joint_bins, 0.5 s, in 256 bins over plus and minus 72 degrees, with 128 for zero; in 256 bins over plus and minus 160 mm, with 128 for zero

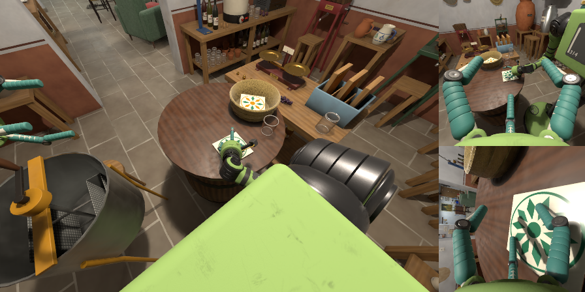R joints -22 21 -16 128 -45 -77 -81, 393 -336 42, 65 -60 -47, -76 -49 -43, 89. L joints 54 33 -23 90 -48 88 -27, 447 78 403, -29 -95 -10, -88 22 42, 102. Torso joints 831. Camera 105 -43 597, 44 -34 -83, -61 -79 0

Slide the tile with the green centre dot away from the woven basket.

125 107 111 126 96 109 136 223 128 128 128 128 128 128 128 255 128
